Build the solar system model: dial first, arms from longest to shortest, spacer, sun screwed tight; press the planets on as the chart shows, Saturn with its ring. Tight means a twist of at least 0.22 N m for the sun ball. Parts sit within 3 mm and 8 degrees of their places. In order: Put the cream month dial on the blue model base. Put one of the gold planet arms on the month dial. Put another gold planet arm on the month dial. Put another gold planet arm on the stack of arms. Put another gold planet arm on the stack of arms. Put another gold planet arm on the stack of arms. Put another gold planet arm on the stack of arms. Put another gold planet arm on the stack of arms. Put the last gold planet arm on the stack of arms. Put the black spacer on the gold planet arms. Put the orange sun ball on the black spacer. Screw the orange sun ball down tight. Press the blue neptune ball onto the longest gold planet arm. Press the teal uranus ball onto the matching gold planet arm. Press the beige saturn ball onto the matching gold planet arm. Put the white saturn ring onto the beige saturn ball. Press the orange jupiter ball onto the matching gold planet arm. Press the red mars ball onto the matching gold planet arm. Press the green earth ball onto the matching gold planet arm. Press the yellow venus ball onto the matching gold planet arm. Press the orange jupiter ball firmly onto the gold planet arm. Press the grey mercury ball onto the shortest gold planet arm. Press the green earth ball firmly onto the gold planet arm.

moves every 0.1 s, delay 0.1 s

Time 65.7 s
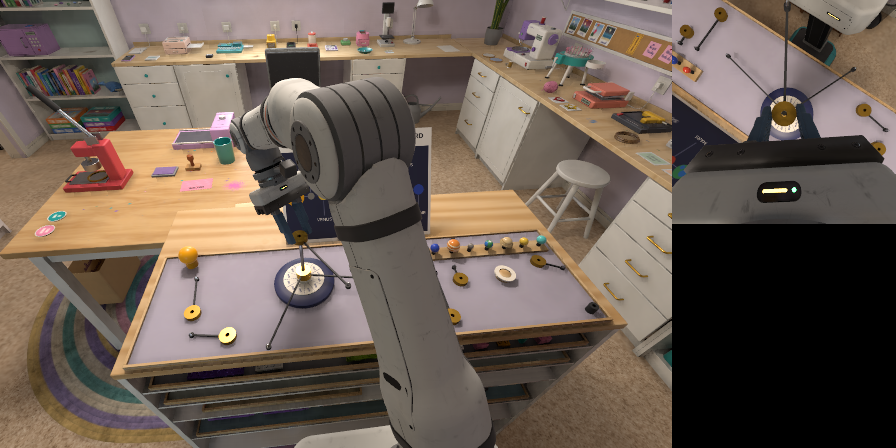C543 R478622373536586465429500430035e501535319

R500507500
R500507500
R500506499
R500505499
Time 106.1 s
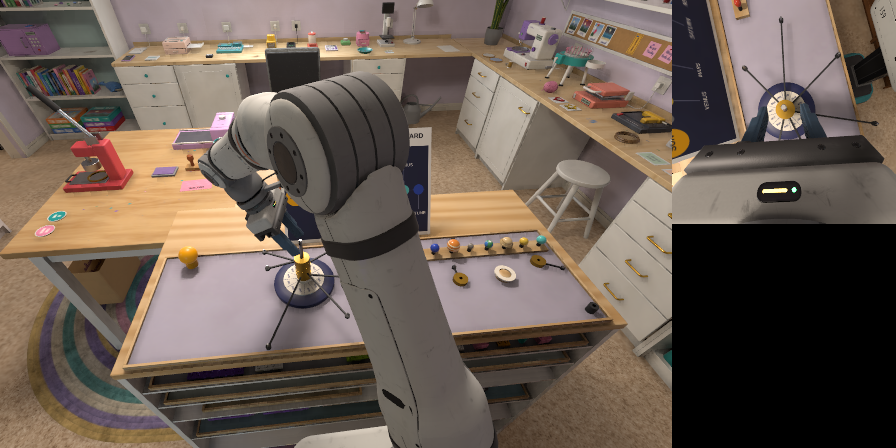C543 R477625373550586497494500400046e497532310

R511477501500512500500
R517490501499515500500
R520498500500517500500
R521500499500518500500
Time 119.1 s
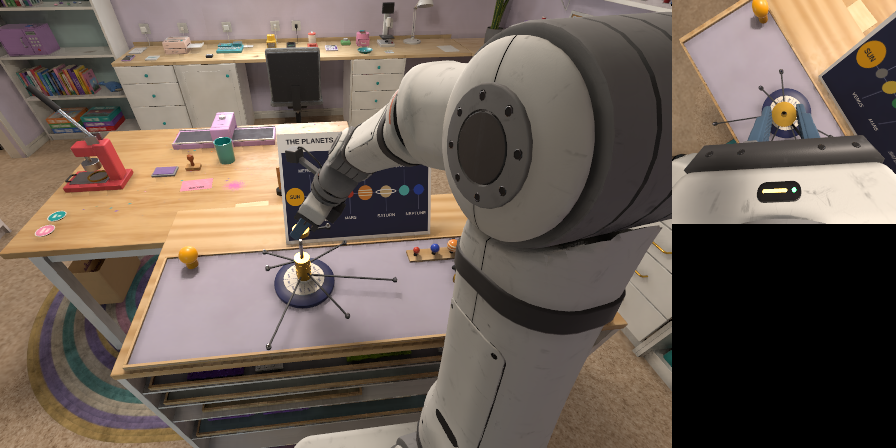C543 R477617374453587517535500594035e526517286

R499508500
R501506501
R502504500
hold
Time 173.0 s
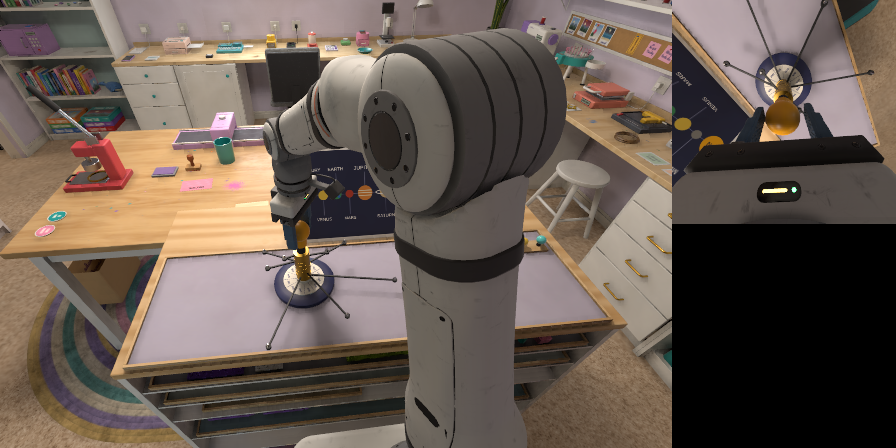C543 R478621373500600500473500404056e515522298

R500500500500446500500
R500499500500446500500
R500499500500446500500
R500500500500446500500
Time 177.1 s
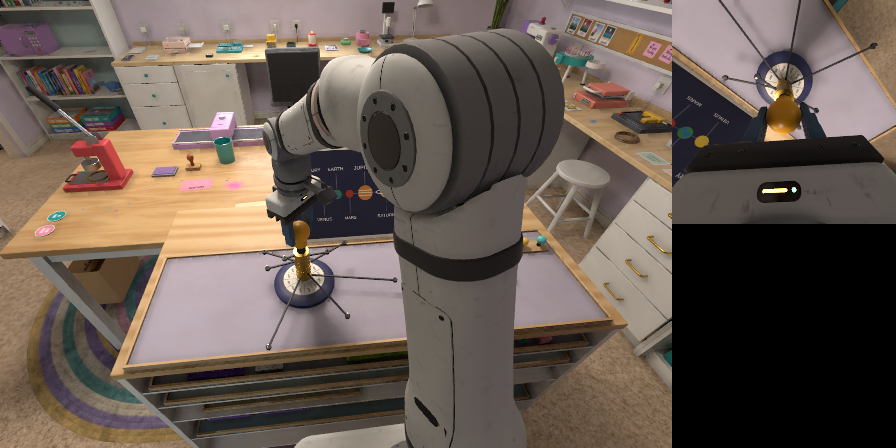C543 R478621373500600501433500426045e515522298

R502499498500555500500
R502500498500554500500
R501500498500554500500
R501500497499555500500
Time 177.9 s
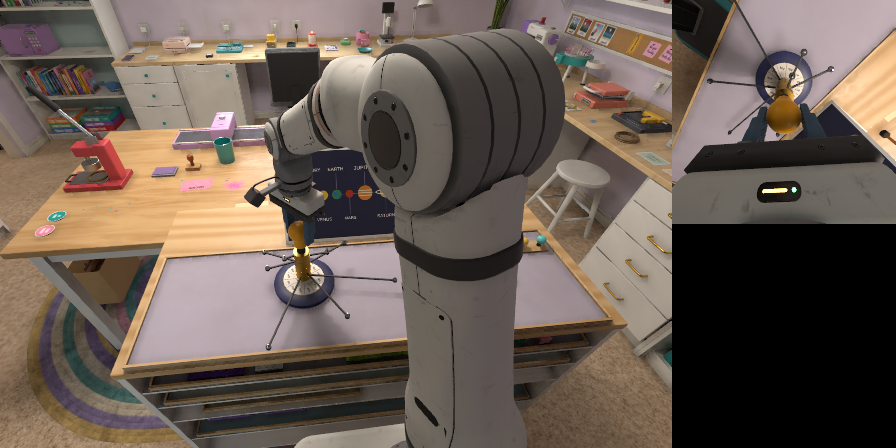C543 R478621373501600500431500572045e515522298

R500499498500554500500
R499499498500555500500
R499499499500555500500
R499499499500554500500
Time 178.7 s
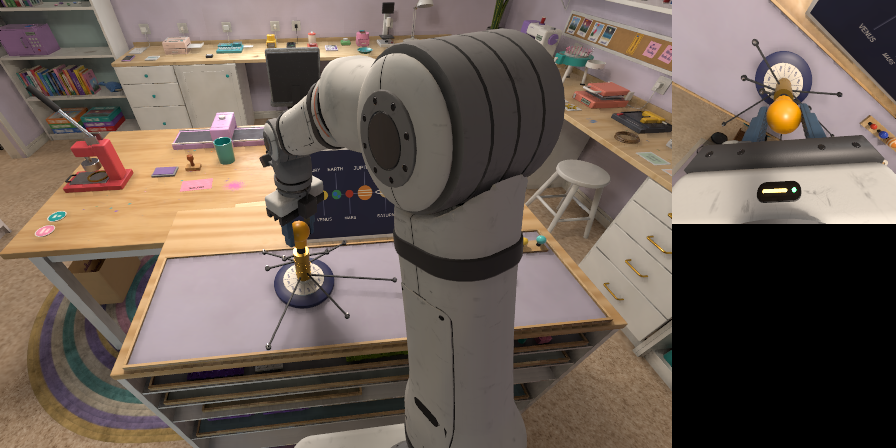C543 R478622373500600500572500569045e515522298

hold
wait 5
R500500501500500500510
hold
hold
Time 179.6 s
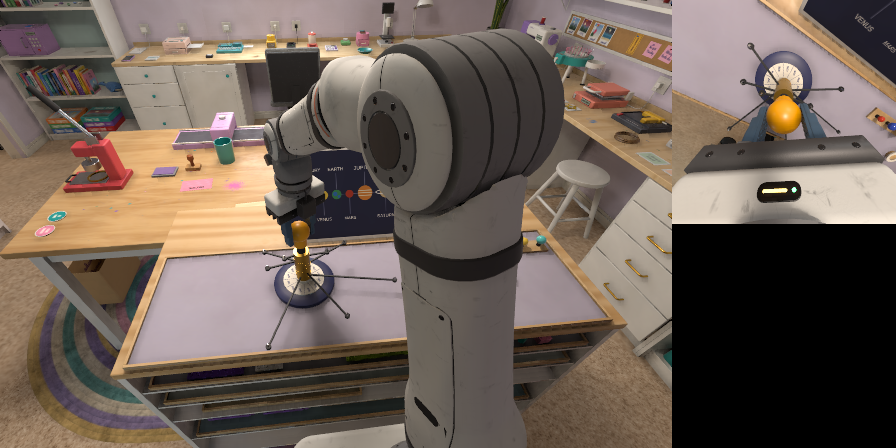C543 R478622373501600500575500566045e515522299

hold
hold
hold
R500500499500488500500
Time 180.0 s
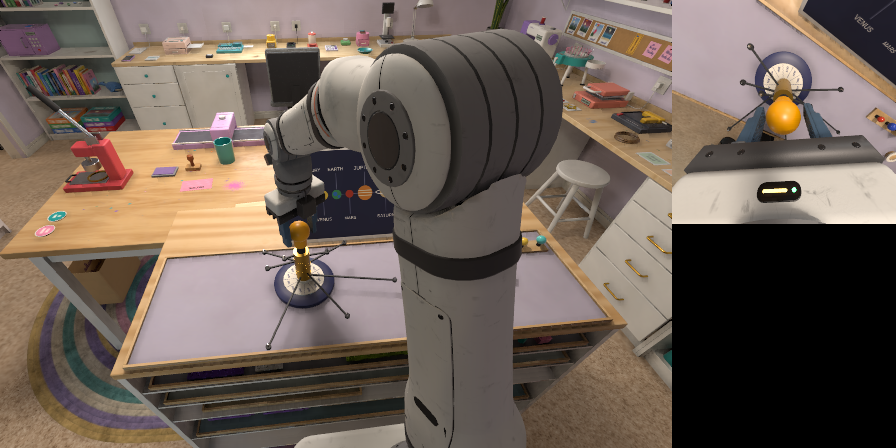C543 R478622373501600500575500566055e515522299

R500500499500466500500
R500499500500451500500
R500499500500447500500
R500500500500446500500
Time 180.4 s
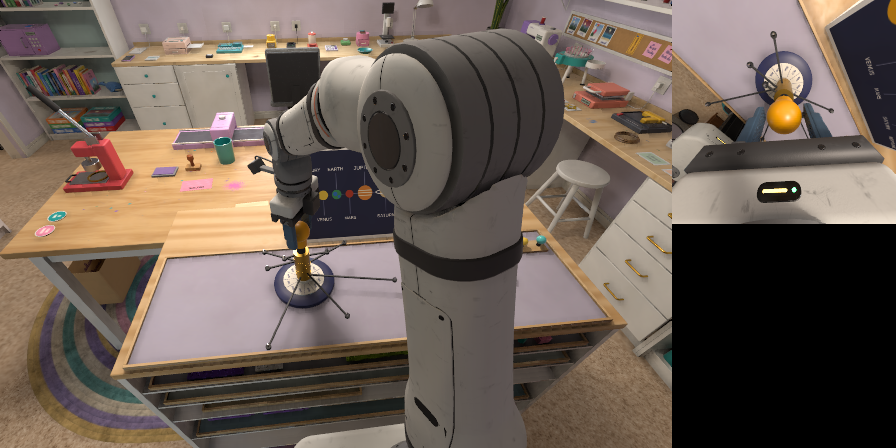C543 R478621373501600500531500595055e515522298

R500500500500446500500
R500500500499446500500
R500500500499446500500
R500500500500446500500
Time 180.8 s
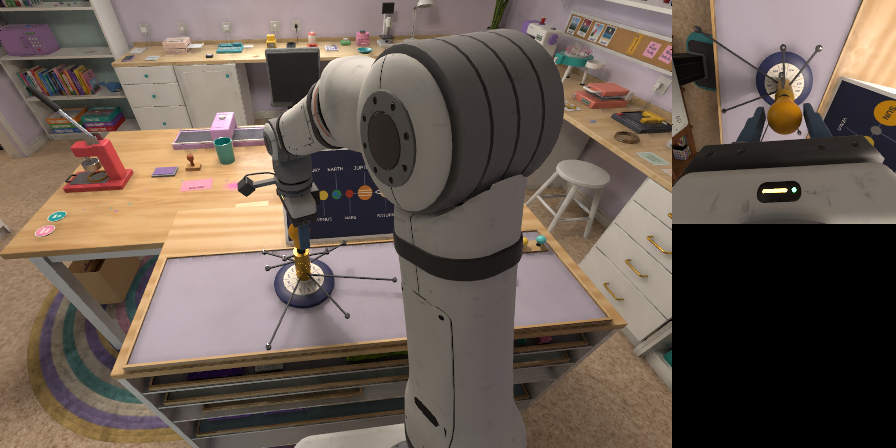C543 R478622373500600500452500588055e515522298

R500500499500446500500
R500500499500446500500
R500500500500446500500
R500500500500446500500
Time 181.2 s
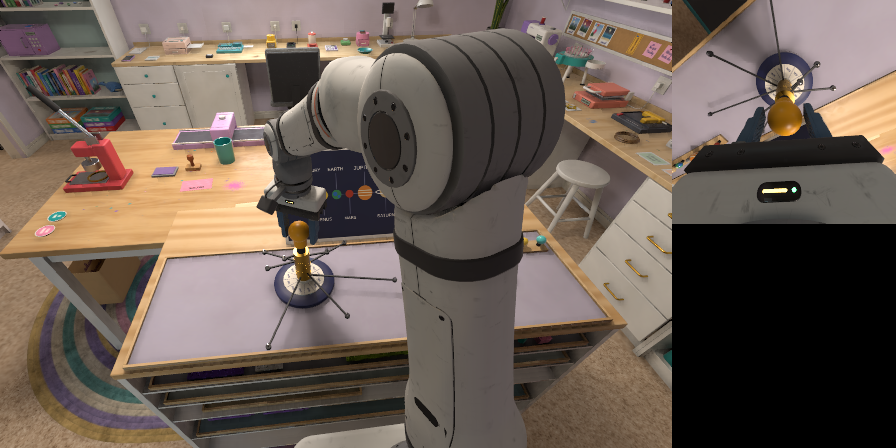C543 R478622373500600500403500524055e515522298

R500500500500446500500
R500499500500446500500
R500499500500446499500
R500499500500445499500
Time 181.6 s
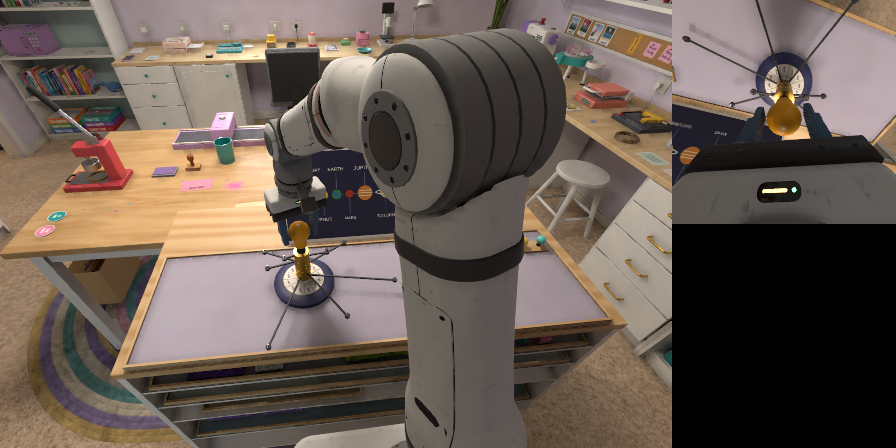C543 R478622373500600500416500446055e515522298

R500500500500445500500
R500500500500446500500
R500500500500446500500
R499500501500446500500
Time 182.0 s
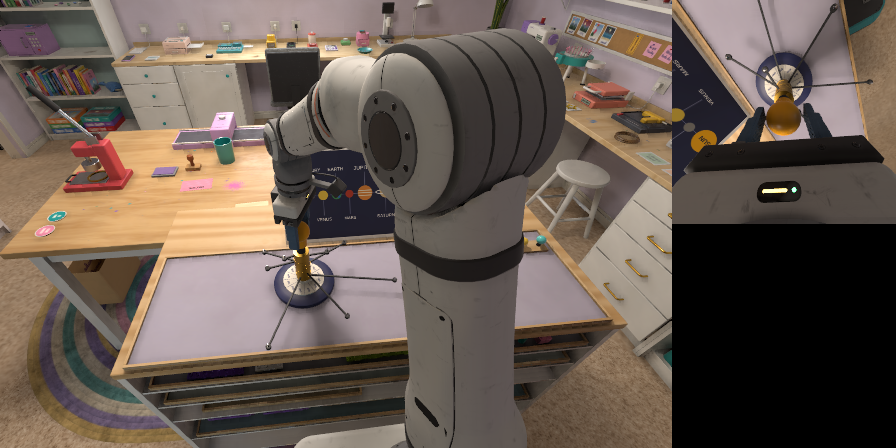C543 R478622373500600500483500401055e515522298

R500500501500446500500
R500499500500446499500
R500499500500446499500
R500499500500446500500
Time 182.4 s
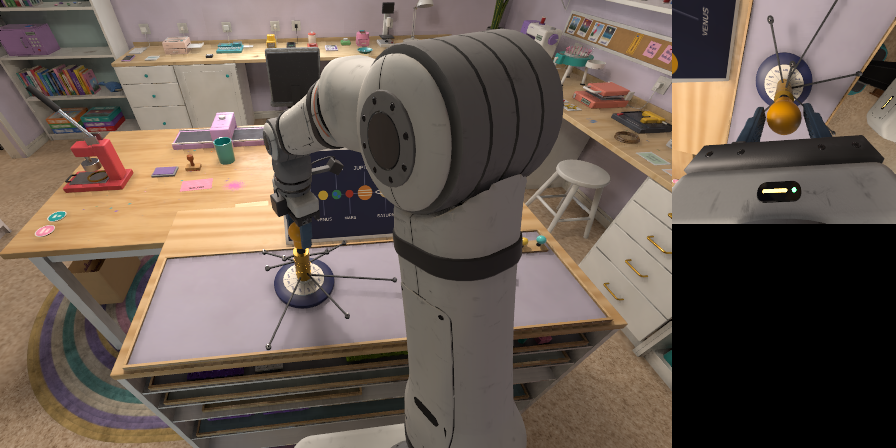C543 R478621373500600500561500421055e515522298

R501500500500446500500
R501500499500446500500
R500500499500446500500
R500500500500458500500
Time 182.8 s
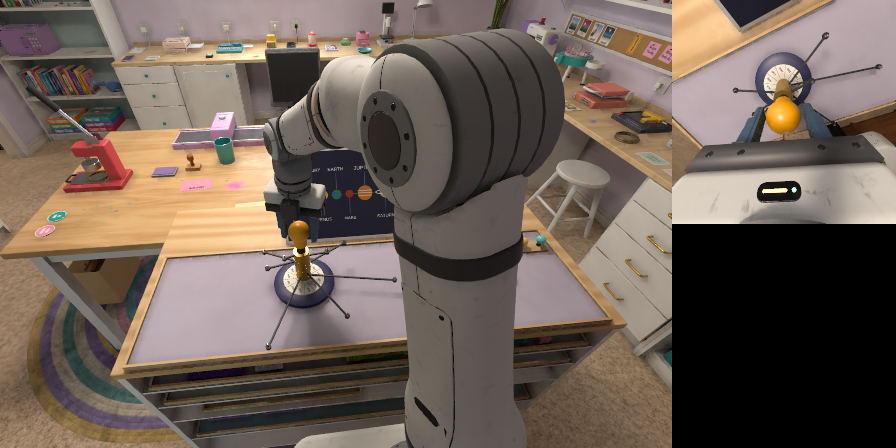C543 R478621373500600500600500490055e515522298

R500500500500480500500
hold
hold
R500500500500500500497
hold
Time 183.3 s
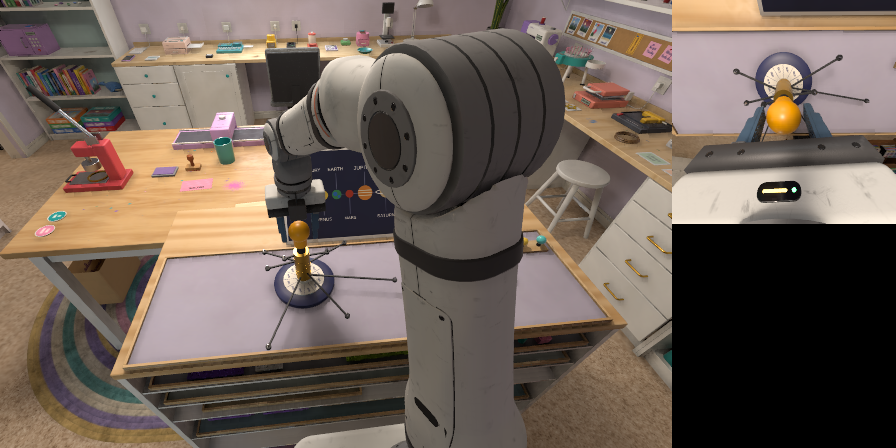C543 R478621373500600500598500518055e515522298

R500500500500500500497
R500500500500500500497
R500500500500500500497
R500499500500501500497
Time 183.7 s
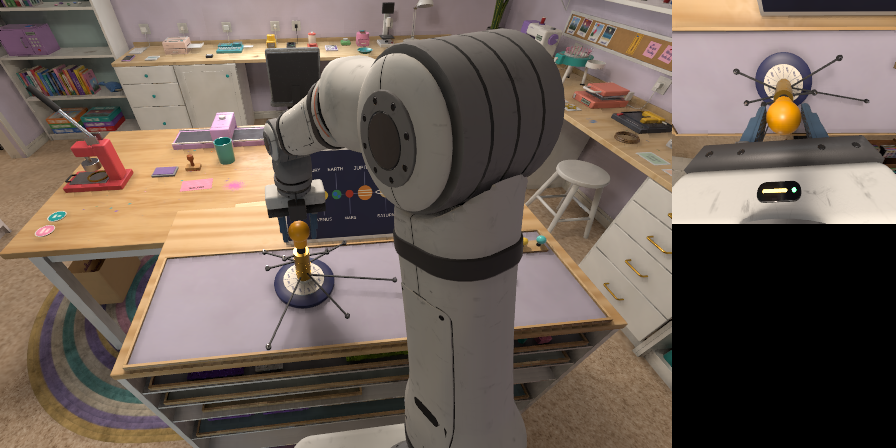C543 R478622373500600500598500518049e515522298

R500499500500501500497
R500500500500500500497
hold
R500500500500500500497
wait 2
R500501500500503500500
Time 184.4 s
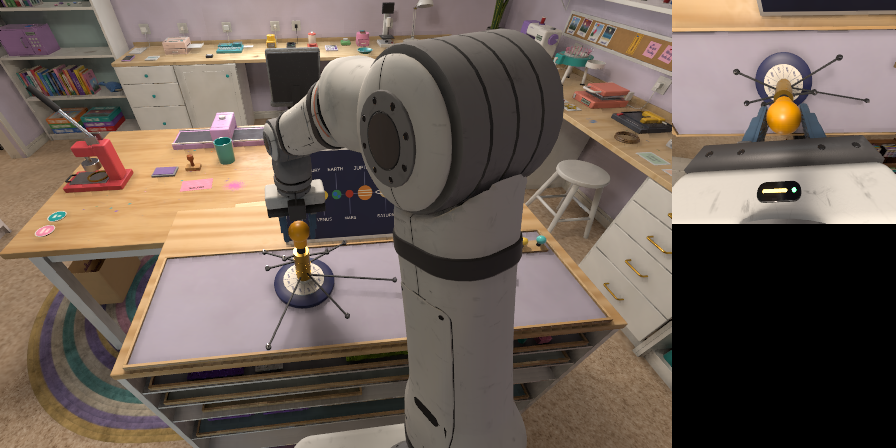C543 R478622373500600500598500518045e515522298

R500501500500522500500
R500501500500543500500
R500501500500552500500
R501501500500554500500
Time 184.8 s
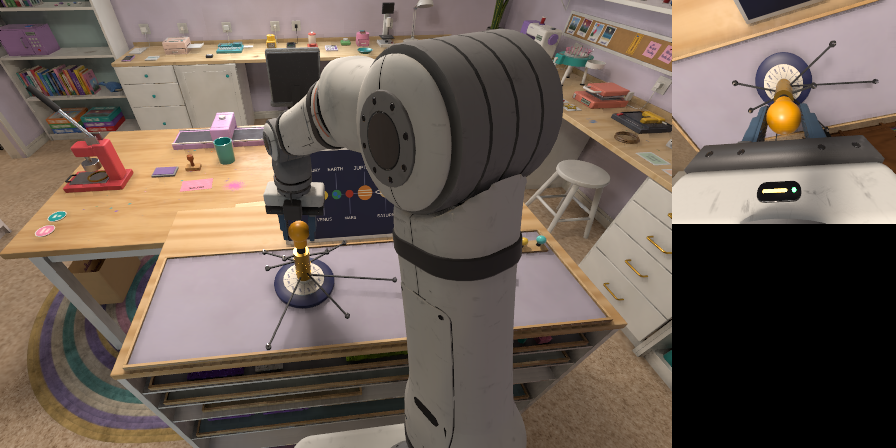C543 R478622373500600500599500485045e515522298

R501501500500555500500
R501501500500554500500
R501501500500554500500
R501501500500554500500
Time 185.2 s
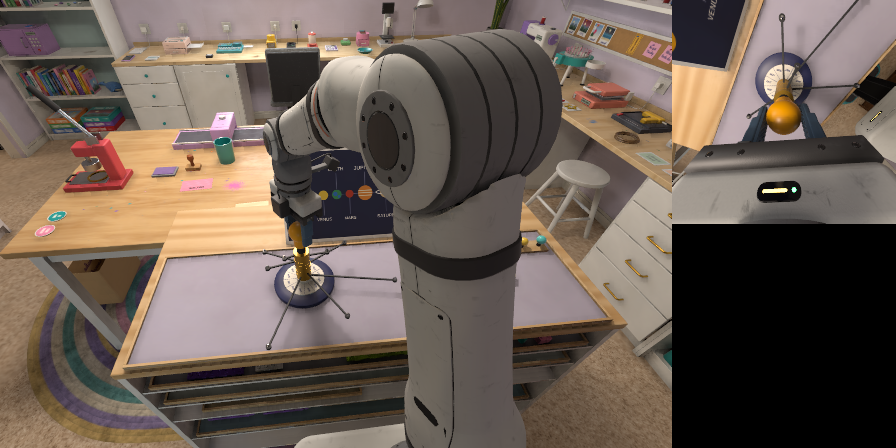C543 R478622373500600500557500418045e515522299

R501501500501554500500
R501500499501554500500
R501500499500554500500
R500500499500554500500
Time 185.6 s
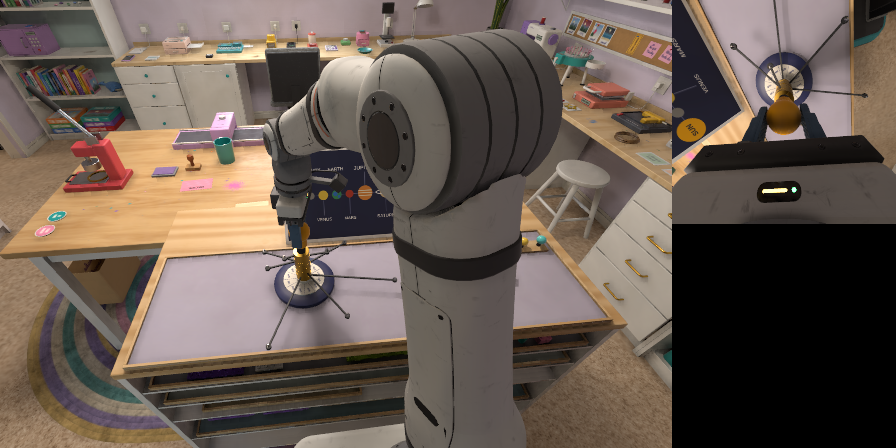C543 R478622373500600500480500402045e515522298

R500500499500554500500
R500500499500551500500
R500500499500532500500
hold
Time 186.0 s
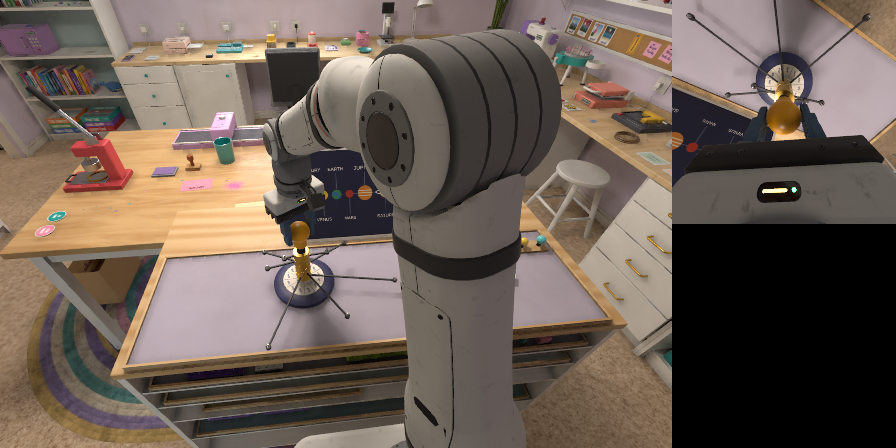C543 R478622373500600500416500446045e515522299

hold
hold
R500500499500520500500
R500499499500540500500
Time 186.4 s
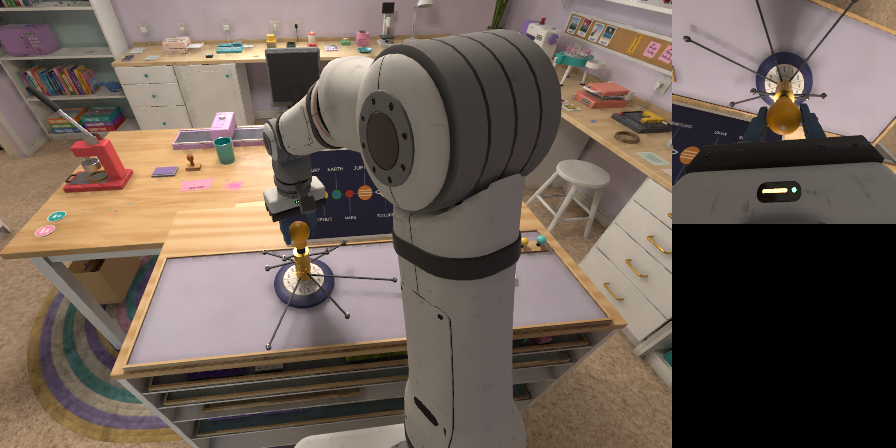C543 R478622373500600500411500455045e515522299

R500499499500547500500
R500498499500548500500
R500498500501548500500
R500499500501548500500
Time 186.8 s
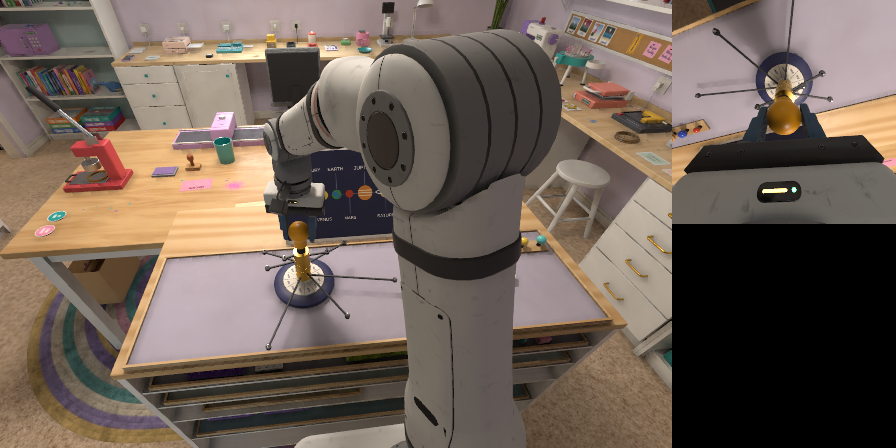C543 R478622373500600500402500519045e515522298

R500499500500548500500
R499499499500544500500
R499499500500527500500
R499499500500510500500
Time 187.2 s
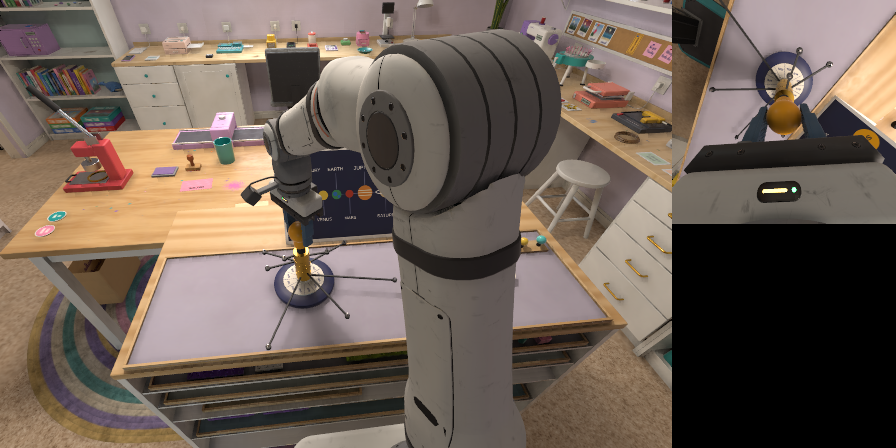C543 R478622373501600500437500578045e515522299

hold
hold
R499499500500519501500
R499499500500539501500
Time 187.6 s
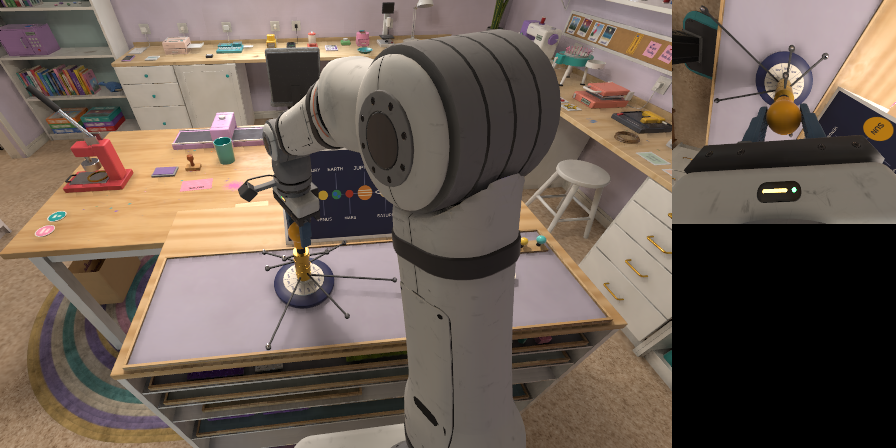C543 R478622373501600500445500583045e515522299

R500499500500547500500
R500499500501548500500
R500499500501548500500
R499499500500548500500
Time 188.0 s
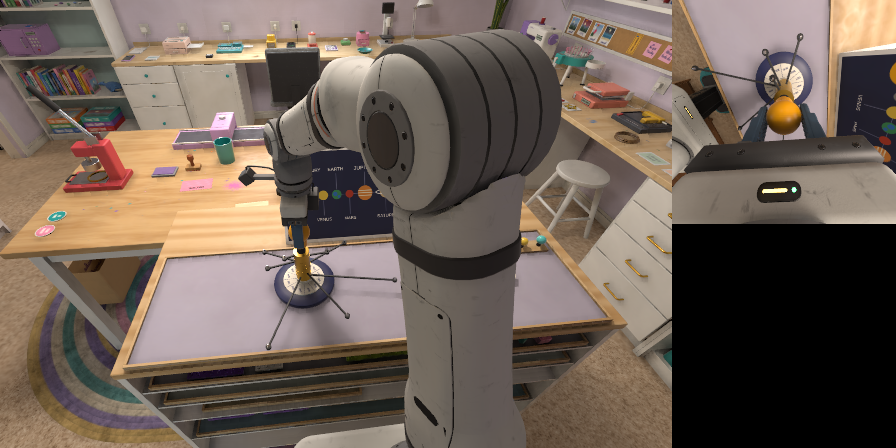C543 R478622373500600500507500600045e515522299

R499499500500548500500
R499499500500544500500
R499499500500527500500
R499499500500510500500
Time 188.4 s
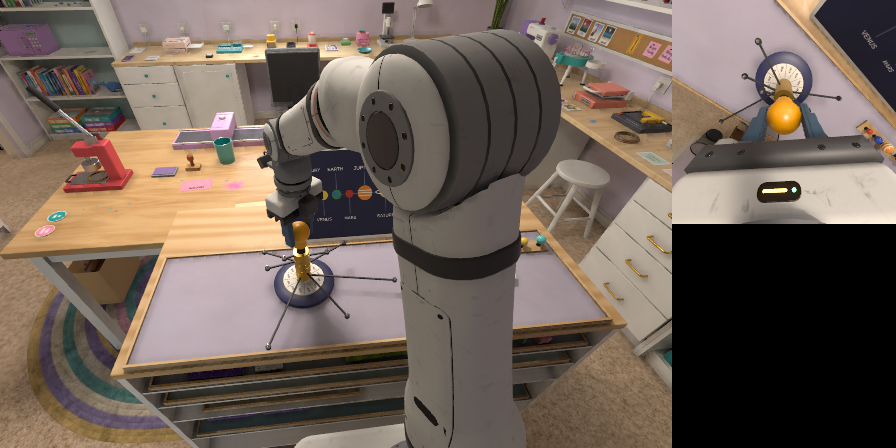C543 R478622373500600500570500572045e515522299

hold
hold
R499499500501499500510
hold
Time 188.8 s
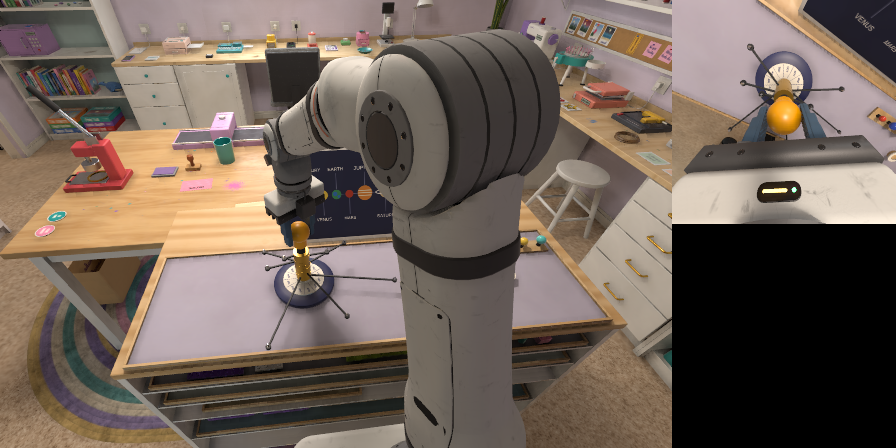C543 R478622373500600500576500565045e515522299

hold
hold
R500500500500496500500
R500500500500477500500
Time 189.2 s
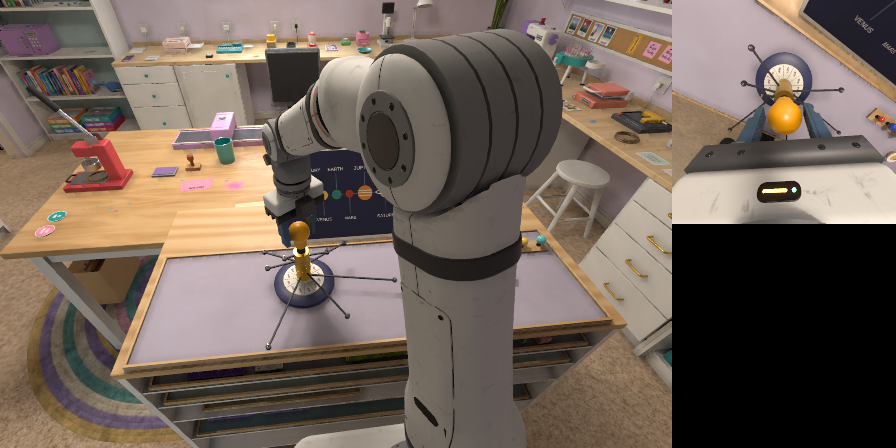C543 R478622373500600500576499565055e515522298

R500500500499457500500
R501500500499448500500
R501500500500446500500
R501500499500446500500
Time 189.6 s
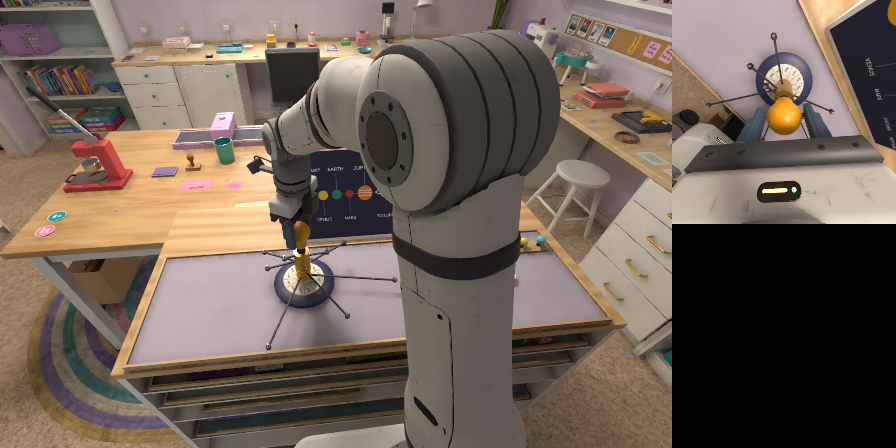C543 R478622373500600500531500595055e515522299

R500500499500446500500
R500500500500446500500
R500499500500446500500
R500499500500446500500
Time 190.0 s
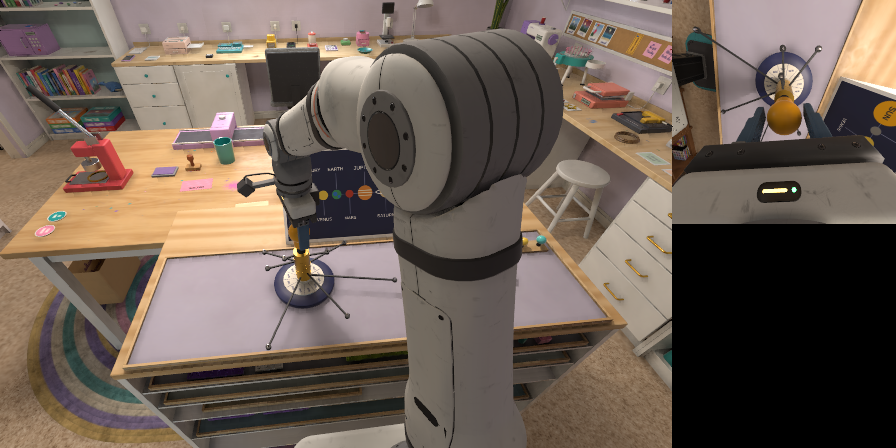C543 R478622373500600500452500588055e515522298

R500500500500446500500
R500500500500446500500
R500500500499446499500
R501500500500446499500
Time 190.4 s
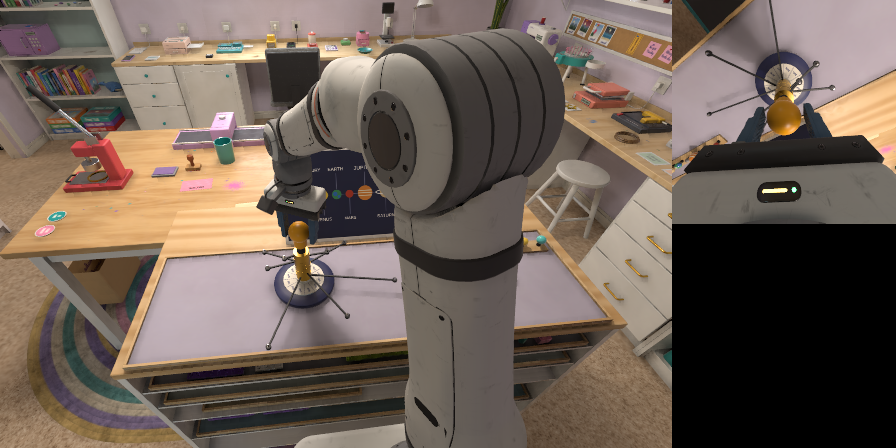C543 R478622373500600501403500524055e515522298

R501500500500446500500
R501500499500446500500
R500499500500446500500
R499499500500446500500
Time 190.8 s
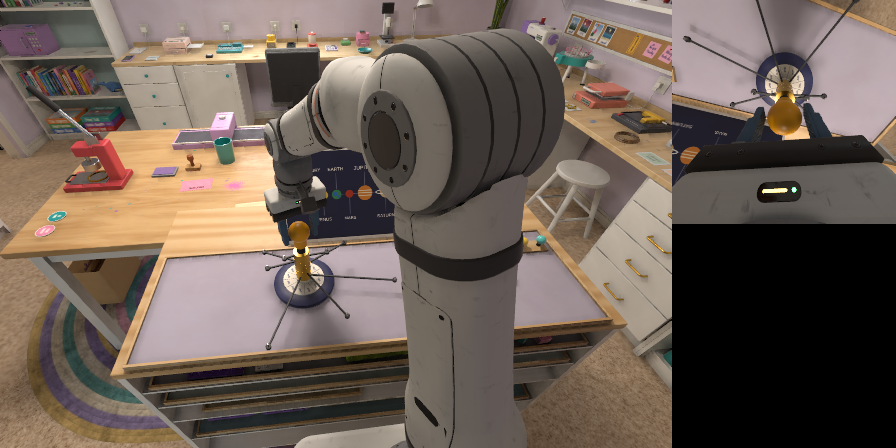C543 R478622373500600500416500446055e515522298

R500500500500446500500
R500500500500445500500
R500500500500446499500
R500500500500446499500
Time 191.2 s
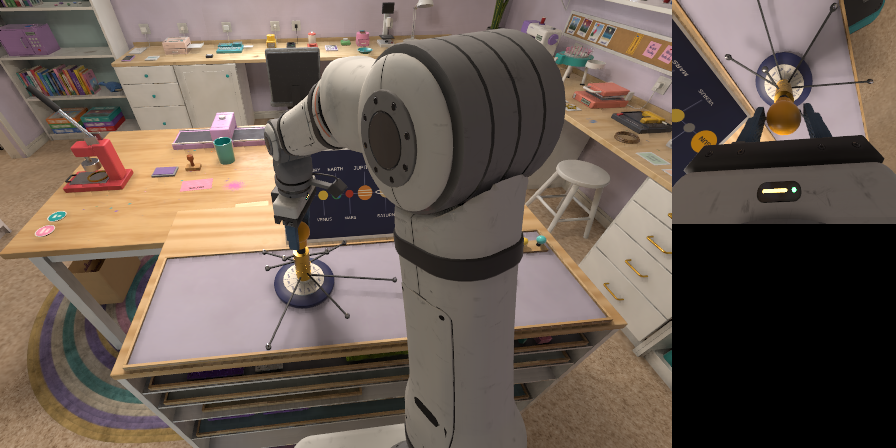C543 R478622373500600500483500401055e515522298

R500500499500446500500
R501500500500446500500
R501499500500446500500
R500500501500446500500
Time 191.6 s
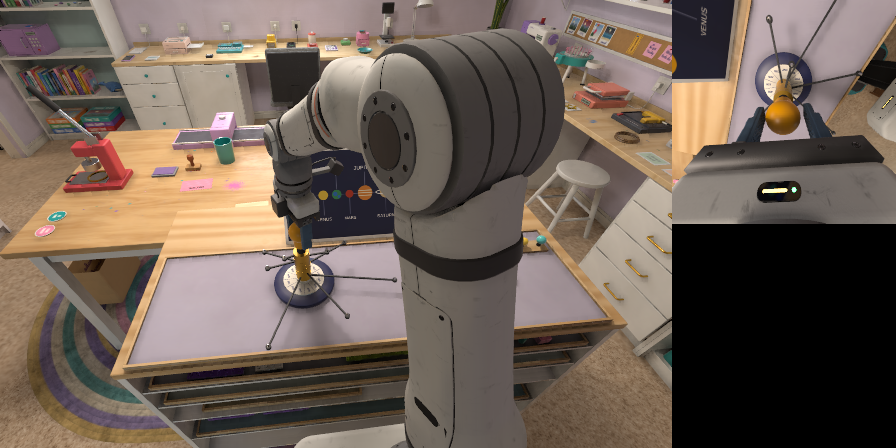C543 R478622373500600500560500420055e515522298

R500501501500446500500
R500500500500446500500
R500499499500449500500
R500499499500468500500
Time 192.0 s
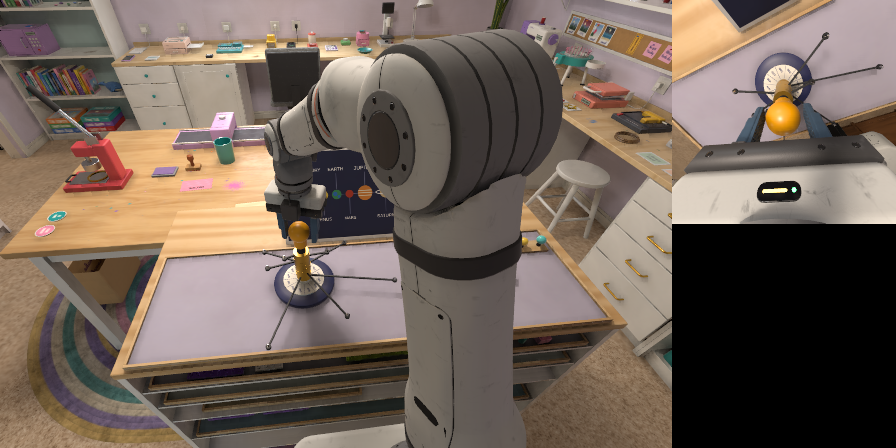C543 R478622373500600500599500490055e515522298

R500500500
hold
hold
R500500500500500500497
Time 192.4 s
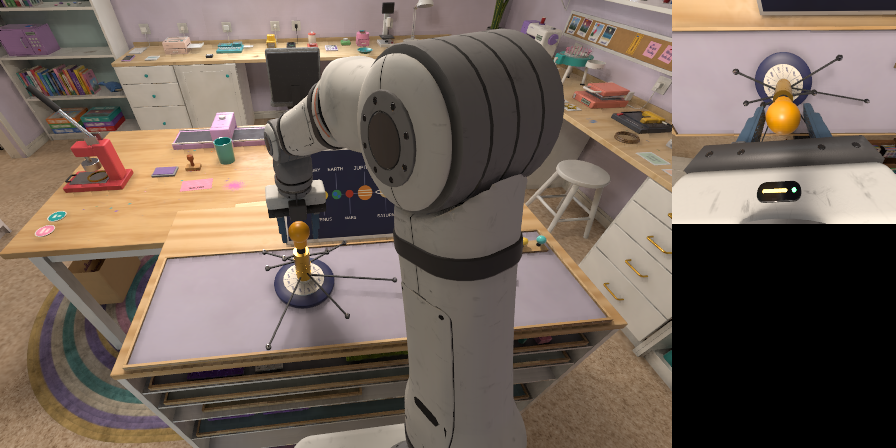C543 R478622373500600500598500518055e515522298

hold
R500500500500500500497
R500499500500500500497
R501499500500500500497
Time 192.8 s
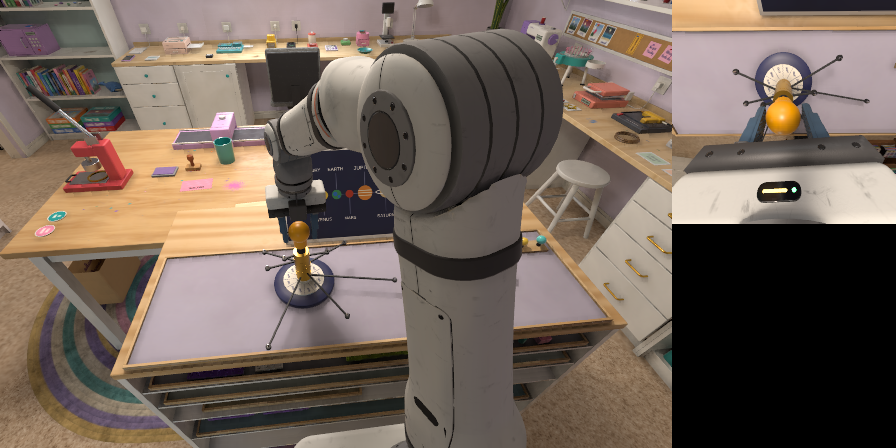C543 R478622373500600500598500518049e515522299

R500500500500500500497
hold
R501500500500500500497
hold
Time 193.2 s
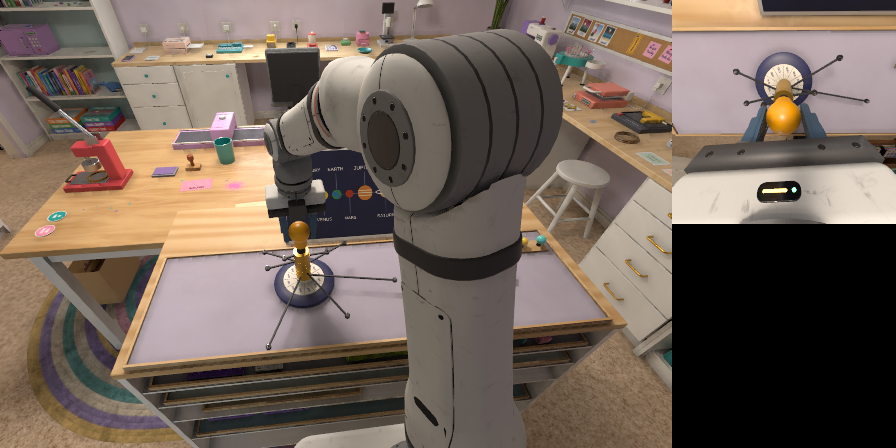C543 R478622373500600500598500518045e515522299

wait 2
R501500500500500500497
R501501500500503500500
R501501500500517500500
R501500499500532500500
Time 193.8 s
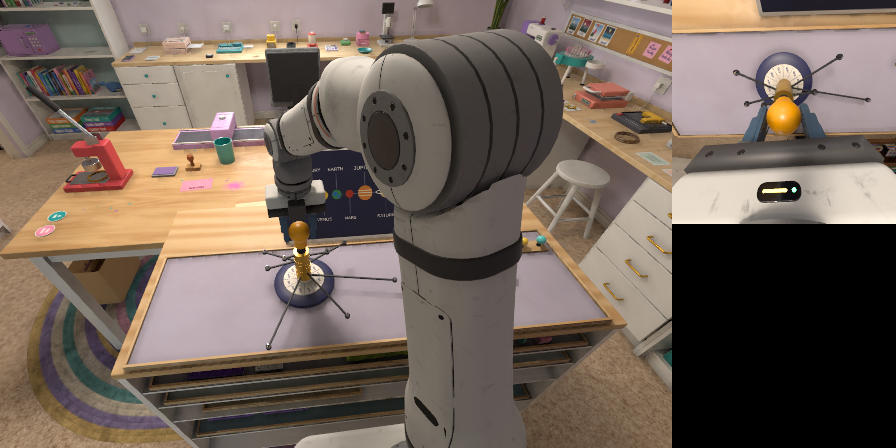C543 R478622373500600500599500513045e515522299

R500500500500539500500
R500500500500537500500
R500500500500523500500
R500500500500508500500
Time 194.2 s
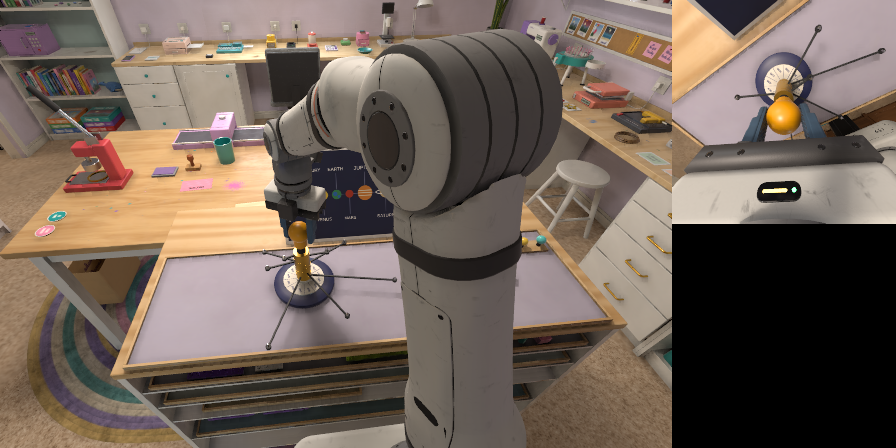C543 R478622373500600500592500462045e515522299

hold
hold
R500500500500516500500
R500500500500533500500
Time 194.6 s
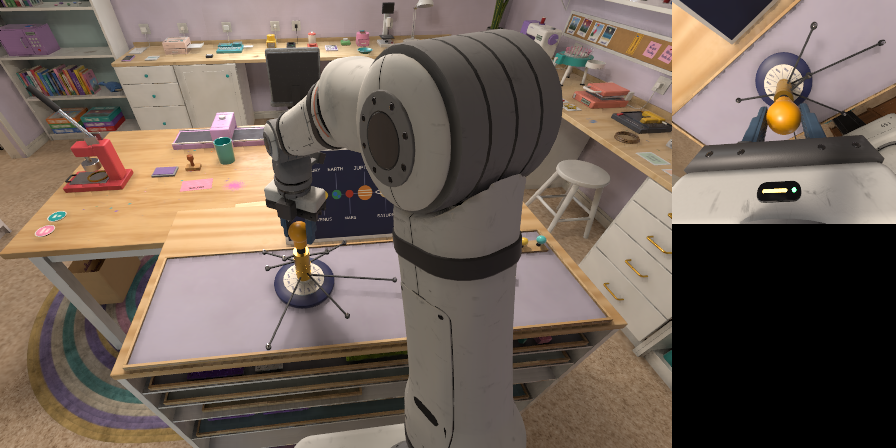C543 R478622373500600500590500456045e515522299

R500500500500539500500
R501500500500537500500
R501500500500523500500
R501500500500508500500
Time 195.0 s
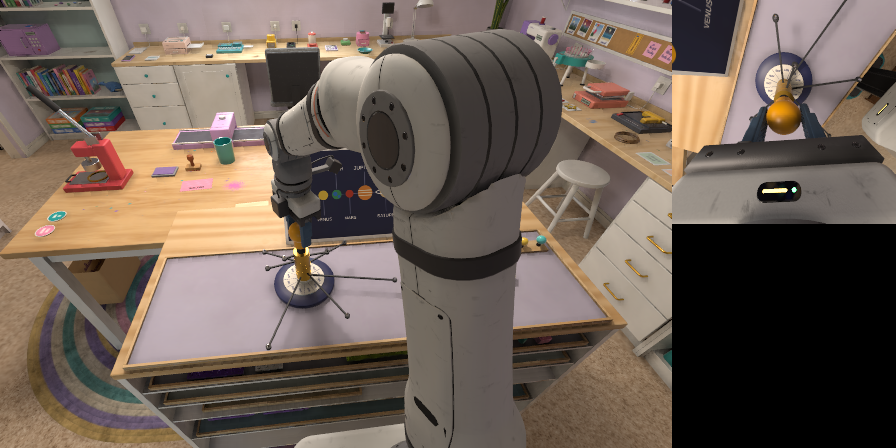C543 R478622373500600500555500416045e515522299

hold
hold
R501500500500516500500
R501500500500533500500
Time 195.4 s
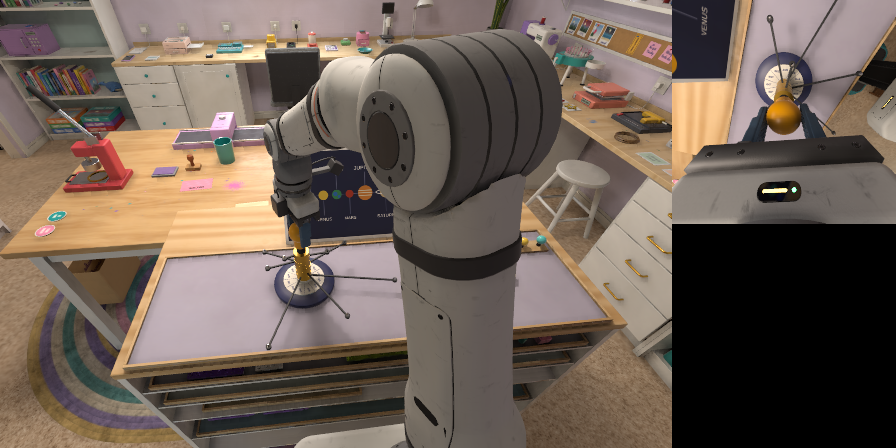C543 R478622373500600500549500413045e515522299

R500500500500539500500
R500500500500537500500
R500500500500523500500
hold
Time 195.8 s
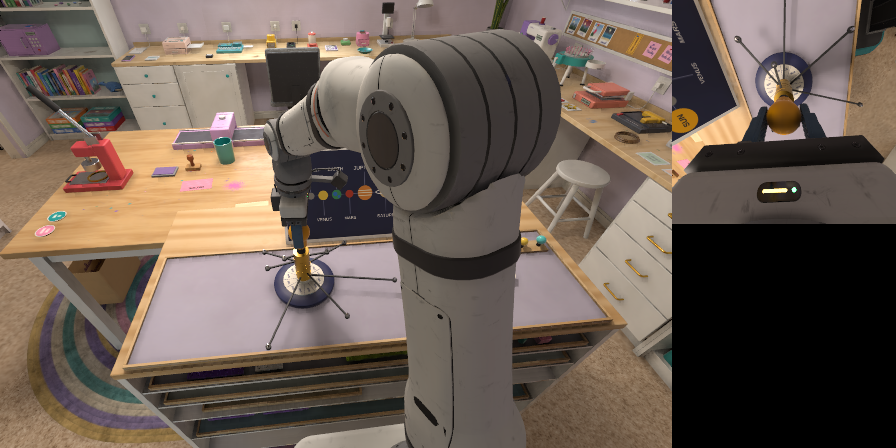C543 R478622373500600500498500400045e515522299

hold
hold
R500500499500517500500
R500500499500533500500
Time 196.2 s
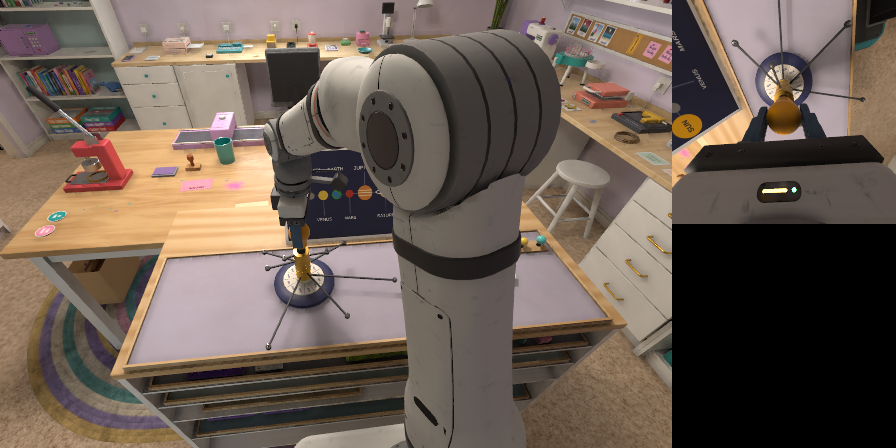C543 R478622373500600500492500400045e515522299

R500500499500539500500
R500500500500537500500
R500500500500523500500
hold
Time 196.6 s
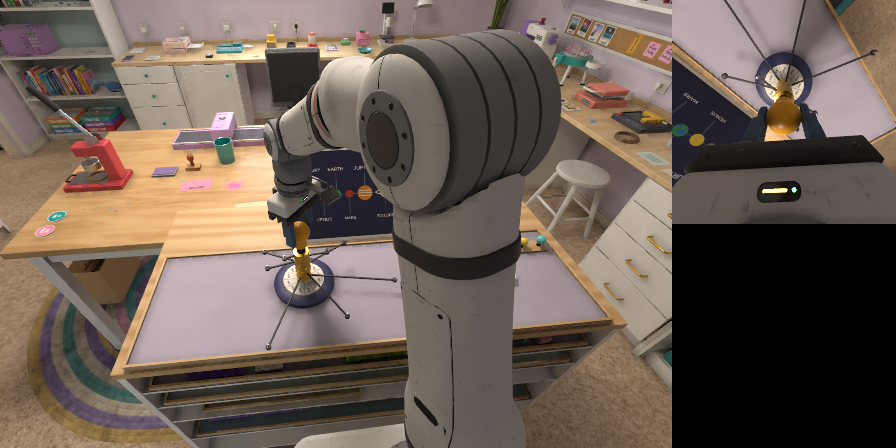C543 R478622373500600500442500419045e515522299

hold
hold
R501500500500517500500
R501500500500533500500
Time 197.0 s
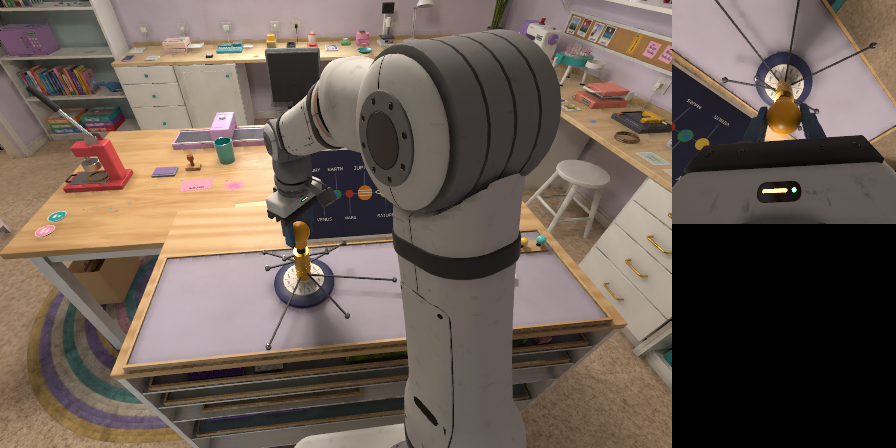C543 R478622373500600500437500422045e515522299

R501500500500539500500
R501500500500537500500
R501500500500523500500
hold
